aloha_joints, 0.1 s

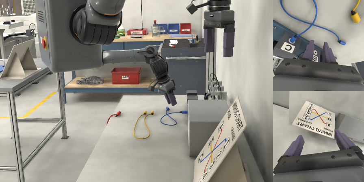R joints -10 135 20 120 -68 40 140, 389 -367 453, 0 0 -100, 0 100 0, 94. L joints 32 40 -34 85 -67 -49 100, 568 314 80, 36 3 -93, -7 100 0, 28. Torso joints 559. Base. Camera -266 -1352 643, 35 90 -26, 93 -37 -3
[0.563, 0.696, -0.600, 1.481, -1.173, -0.851, 1.737, 0.30, -0.170, 2.361, 0.346, 2.089, -1.193, 0.703, 2.443, 1.00, 0.559, 0.000, 0.000, 0.000]

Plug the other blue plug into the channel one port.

[0.558, 0.686, -0.576, 1.457, -1.173, -0.897, 1.829, 0.30, -0.170, 2.362, 0.346, 2.089, -1.193, 0.703, 2.442, 1.00, 0.558, 0.000, 0.000, 0.000]
